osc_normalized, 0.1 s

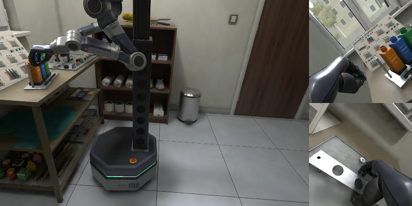R 524 -368 785, 2 0 -100, 99 -10 2, 61, tips 15 9 124, 24 85 126, 7 85 126, -10 40 66, -21 39 60. L 371 258 933, 49 -8 -87, -85 14 -50, 0, tips 14 -47 122, 22 -51 125, 3 -49 124, -12 -51 122, -28 -53 110. Base. Camera -144 1173 1199, -5 -89 -45, -100 3 5

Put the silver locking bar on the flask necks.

[0.000, 0.000, 0.000, 0.000, 0.000, 0.000, -0.17, 0.000, 0.029, -0.002, 0.000, -0.025, -0.001, 0.000, -0.036, 0.000, 0.000, 0.000, 0.000, 0.000, 0.000, 0.000, 0.000, 0.000, 0.000, 0.000, 0.000, 0.000, 1.00, 0.000, 0.000, 0.000, 0.000, 0.000, 0.000, 0.000, 0.000, 0.000, 0.000, 0.000, 0.000, 0.000, 0.000, 0.000, 0.000, 0.000, 0.000]
